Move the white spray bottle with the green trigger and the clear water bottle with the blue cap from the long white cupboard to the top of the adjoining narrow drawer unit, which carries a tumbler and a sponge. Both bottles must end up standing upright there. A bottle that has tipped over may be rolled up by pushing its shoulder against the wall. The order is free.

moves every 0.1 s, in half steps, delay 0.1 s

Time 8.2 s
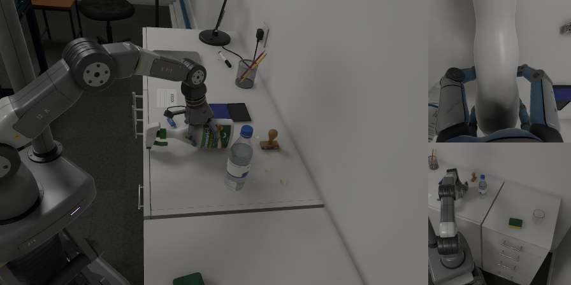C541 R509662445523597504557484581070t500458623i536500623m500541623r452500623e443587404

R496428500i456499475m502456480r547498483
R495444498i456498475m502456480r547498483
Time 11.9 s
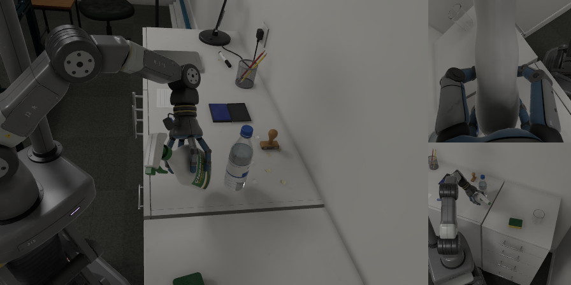C541 R500646390513569429466570563070t500458623i536500623m500541623r452500623e439579397

R520494458475476512500i456496475m504457481r545496484
R523494459475476512500i456496475m504457481r545496484
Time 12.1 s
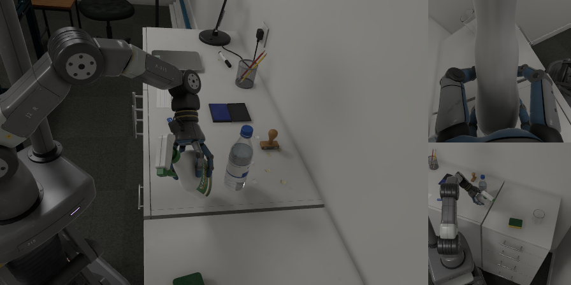C541 R502646385516563424457574552070t500458623i536500623m500541623r452500623e440580397

R526494457475476512500i456496475m504458481r545496484
R528494456475476512500i456496476m504458482r545495484
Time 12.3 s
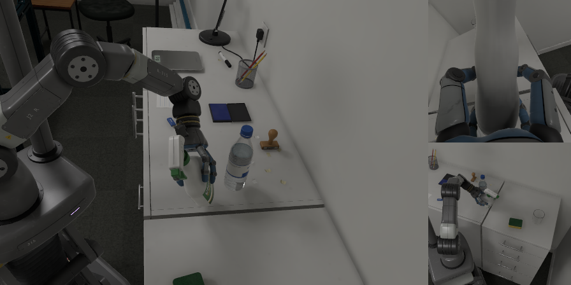C541 R505646380521556420449576540070t500458623i536500623m500541623r452500623e442580396

R531494457475476512500i456496476m504458482r545495484
R534494458476476509500i456496476m505458482r545495485
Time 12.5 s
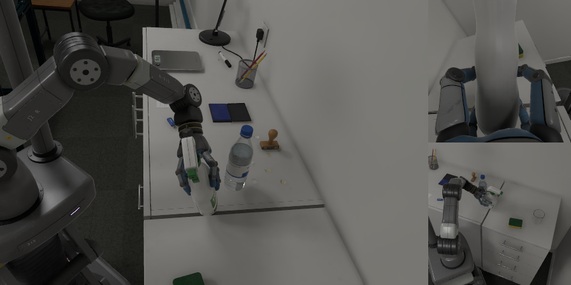C541 R509646374526549417442577528070t500458623i536500623m500541623r452500623e443581395

R536494459476476509500i456496476m505458482r545495485
R539494460475476512500i456496476m505458482r545495485
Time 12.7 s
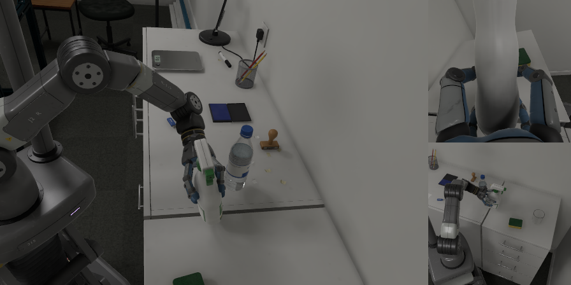C541 R514645370532542415437576515070t500458623i536500623m500541623r452500623e445583394

R543494458475476512500i456496476m505458482r545495485
R540504462478478510500i456496476m505458482r544495485
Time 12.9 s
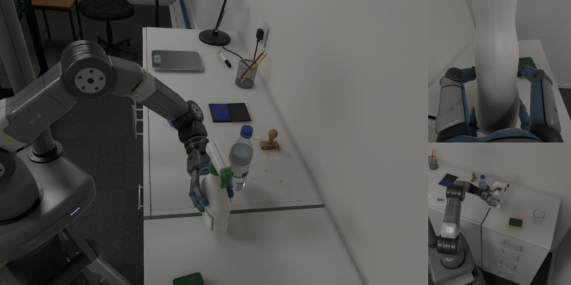C541 R518645365538535414433574501070t500458623i536500623m500541623r452500623e447584392

R532520470482482508500i456496476m505458482r544495485
R522534481487488506500i456496476m505458482r544495485
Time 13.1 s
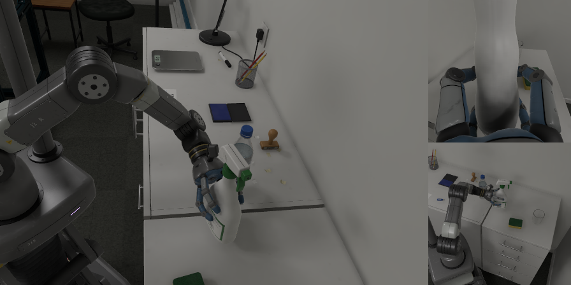C541 R524646361543530415430571489070t500458623i536500623m500541623r452500623e449586390

R507540492i456496476m505458482r544495485
R499534498i456496476m505458482r544495485
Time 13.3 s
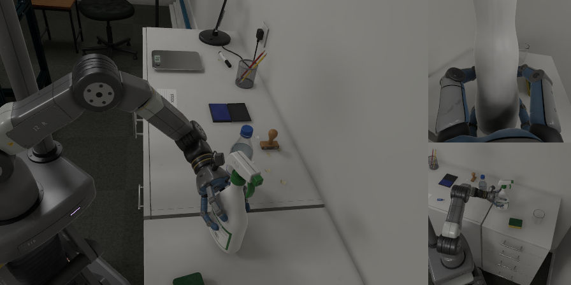C541 R527650358547526416429568482070t500458623i536500623m500541623r452500623e452590390

R496524500i456496476m505458482r544495485
R496510500i456496476m505458482r544495485
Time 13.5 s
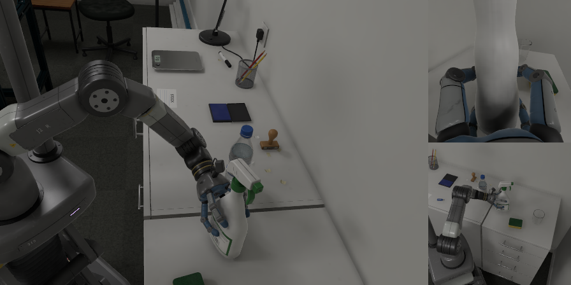C541 R527655358547526416429568481070t500458623i536500623m500541623r452500623e454593390

Ri456496476m505458483r544495485
R496506502i456496476m505459483r544495485
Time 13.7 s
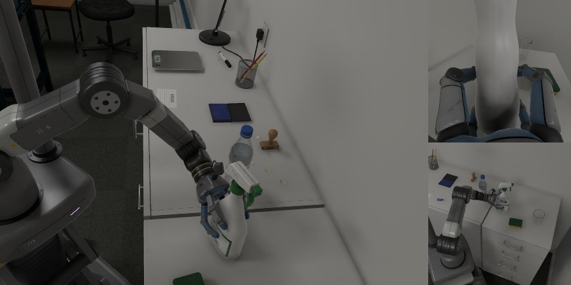C541 R527656358547526416429568481070t500458623i536500623m500541623r452500623e454593390

Ri456496476m505459483r544495485
Ri456496476m505459483r544495485
Rt500517497i475498492m503477495r524497497
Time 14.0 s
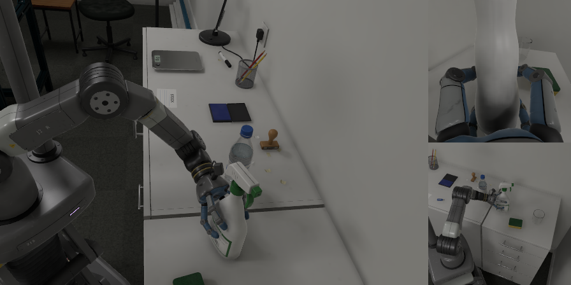C541 R527656358547526416430569482070t500458623i536500623m500541623r452500623e454594390

R496500502t500499500i499500500m500499500r500500501
Rt500498500i502500500m500502500r498500500
Rt500496500i504500500m500504500r497500500
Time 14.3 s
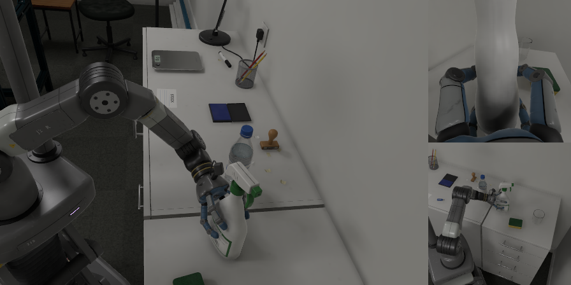C541 R527656358547526416429568482073t500456623i538500623m500543623r450500624e454593390

Rt500491500i515500500m500511500r491500500
R498498501t500475499i530500498m500525499r477500498
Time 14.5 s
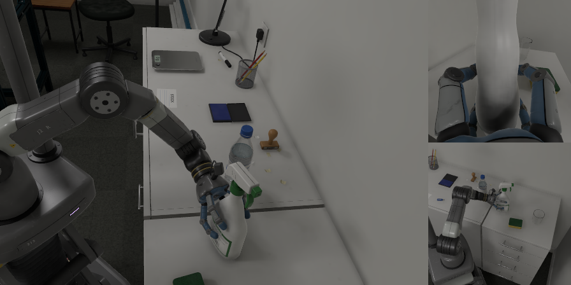C541 R527656358547526416429568482077t500454623i540500623m500545623r448500623e454593390

Rt500473500i535500498m500531498r475500498
Rt500481500i523500499m500521499r485500499
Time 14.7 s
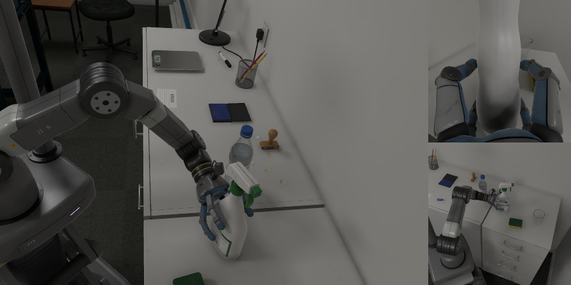C541 R527656358547526416429568481105t500440623i557500624m500558624r436500624e454594390

R494496501i509500500m500509500r496500500
R487490515m500500501
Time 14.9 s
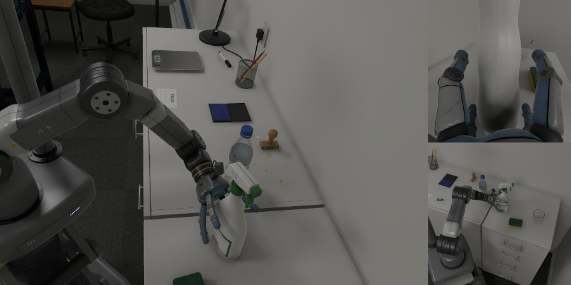C541 R527656358547526416429568481126t500427623i574500622m500574622r425500622e454594390

R478484534r502500501
R466478555t500501500i499500500
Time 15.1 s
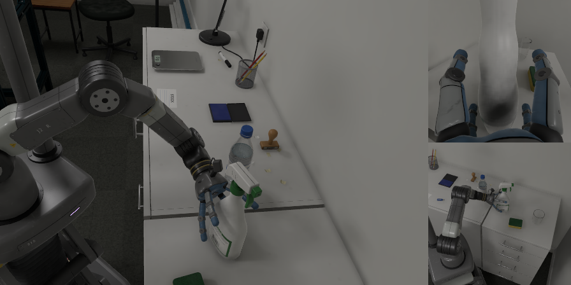C541 R526655361547526416429568481126t500427623i573500623m500574623r426500623e453593391

R457472570
R450474578499496498500
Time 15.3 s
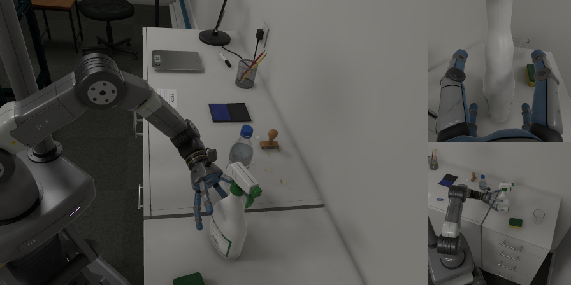C541 R522652368547526416429568481126t500427623i573500623m500573623r427500623e451591394

R447476581499492498500
R446482584500488500500
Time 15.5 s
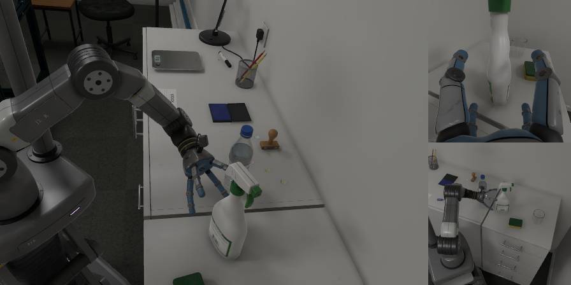C541 R516650377550525417430568479126t500428623i572500623m500573623r427500623e447588398

R451490589501482502500
R464494594500478500500
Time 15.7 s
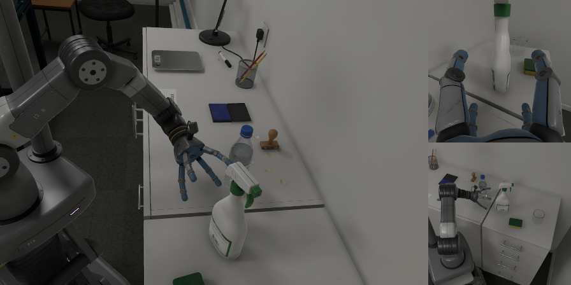C541 R511648386554526420431568475126t500428623i573500623m500573623r427500623e442586403

R480496595500476500500
R500498597500476500500
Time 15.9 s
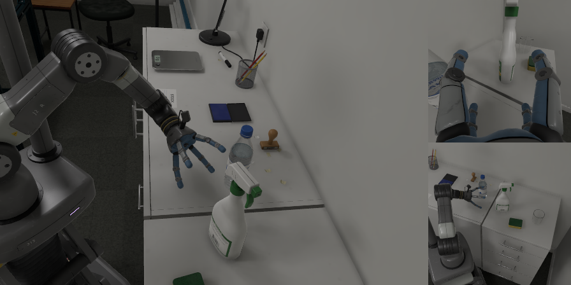C541 R508648397561526425434568469126t500428623i573500623m500573623r427500623e438585407

R516496592502478499500
R526496580500480500500
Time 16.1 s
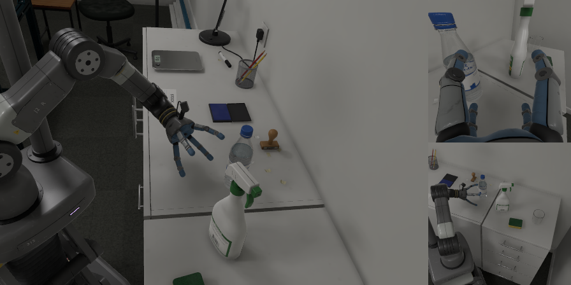C541 R509648408568526431437568463126t500428623i573500623m500573623r427500623e436586411

R531496567500484500500
R529498553500486500500
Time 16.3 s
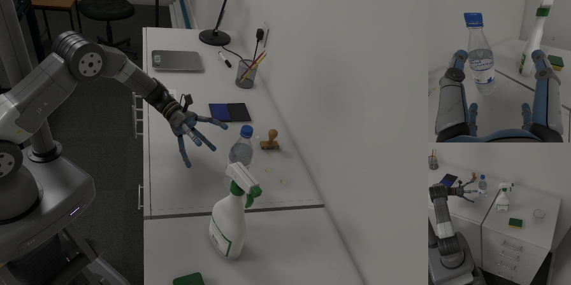C541 R512648417572526436439568459126t500428623i573500623m500573623r427500623e436589414

R522498538500490500500
R512496521502494499500
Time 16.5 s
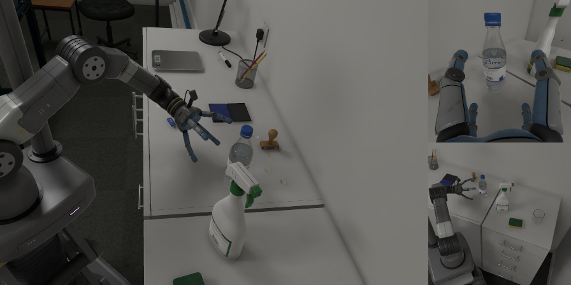C541 R515648423575526439441568456126t500428623i573500623m500573623r427500623e436592416

hold
hold
